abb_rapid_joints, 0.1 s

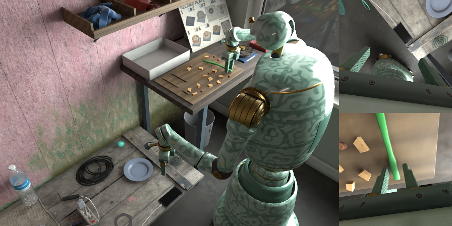R joints 74 70 -65 118 118 -113 90, 444 -338 854, 0 1 -100, -12 -99 -1, 32. L joints 14 6 4 103 54 -131 73, 422 292 630, 0 0 -100, 47 -88 0, 110. Torso joints 228. Base. Camera -139 991 1746, 46 -60 -66, -80 -61 0
T_ROB_R: MoveAbsJ [74.2,69.8,-64.7,117.9,118.3,-113.1,89.9], vmax, fine, tool0;
T_ROB_R: g_MoveTo 32.1;
T_ROB_L: MoveAbsJ [14.1,5.9,4.0,102.6,53.9,-131.4,73.3], vmax, fine, tool0;
T_ROB_L: g_MoveTo 110.0;
Set_torso [228.4];
Set_base [0.0,0.0,0.0];

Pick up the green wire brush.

T_ROB_R: MoveAbsJ [73.9,69.8,-64.7,117.8,117.8,-112.7,89.6], vmax, fine, tool0;
